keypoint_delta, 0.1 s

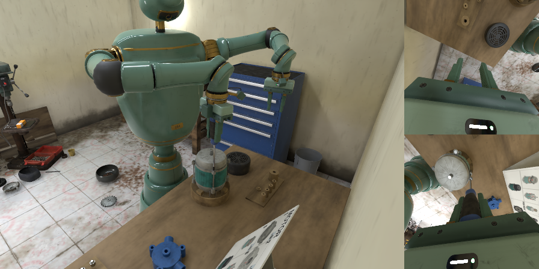R 43 368 683, -3 100 -3, 58 -1 -82, 29. L 312 364 932, 0 100 0, -91 0 41, 40. Base. Camera 676, 1 47 88, 100 -1 0

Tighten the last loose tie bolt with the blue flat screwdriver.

R500504500515501501480501506 L501500499
